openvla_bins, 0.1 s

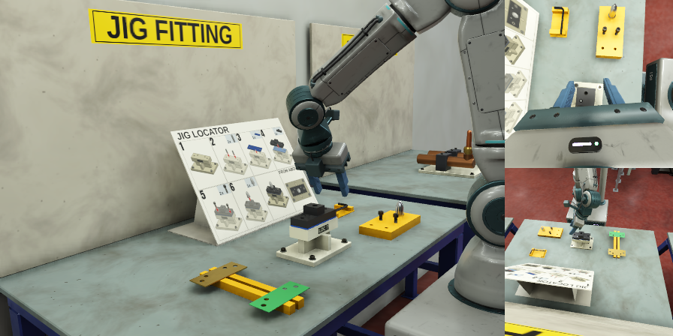R 178 47 1036, 33 75 58, 84 6 -55, 55. Camera 376, -4 -98 -18

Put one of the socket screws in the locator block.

143 130 140 115 114 132 127
